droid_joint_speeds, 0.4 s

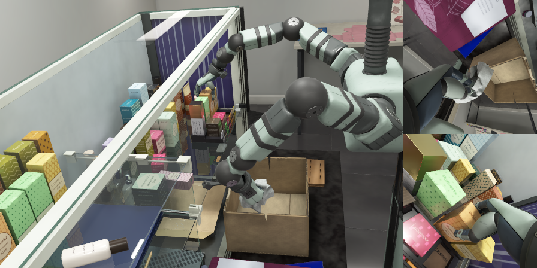R joints 123 37 45 70 42 -14 -52, 656 -308 427, -1 1 -100, 100 7 -1, 38, tips 16 11 105, 18 63 106, 3 62 106, -11 61 102. L joints 138 36 0 104 -2 -59 97, 416 225 357, 4 -93 -36, 55 -28 79, 0, tips 7 -40 102, 18 -38 104, 3 -47 109, -10 -38 103. Torso joints 822. Base. Camera 269 1230 1093, 24 -85 -46, -97 -21 -11

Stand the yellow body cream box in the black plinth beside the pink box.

[0.00, 0.00, 0.00, 0.00, 0.00, 0.00, 0.00, 0.47, 0.003, -0.049, 0.003, 0.001, 0.031, 0.002, 0.000, 0.019, 0.003, 0.000, 0.012, 0.000, 0.00, 0.00, 0.00, 0.00, 0.00, 0.00, 0.00, 1.00, 0.000, 0.000, 0.000, 0.000, 0.000, 0.000, 0.000, 0.000, 0.000, 0.000, 0.000, 0.000, 0.000, 0.000, 0.000, 0.000]
